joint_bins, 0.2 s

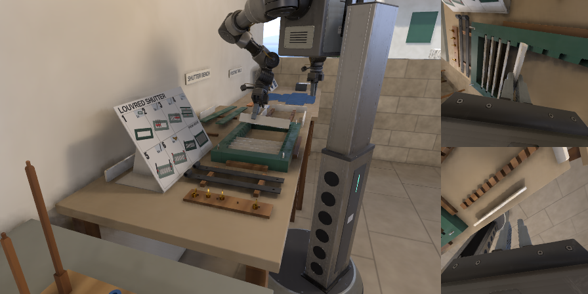R joints 79 67 -113 135 -68 -26 -34, 295 -384 162, 0 0 -100, 14 -99 0, 15. L joints 81 -15 -132 102 -75 10 55, 281 125 116, -23 53 -81, 40 -71 -58, 7. Torso joints 943. Base. Camera -545 1032 446, 71 -60 -37, -65 -76 0

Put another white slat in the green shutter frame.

128 129 128 128 129 128 127 34 122 129 123 126 130 122 127 0 128 128 128 128
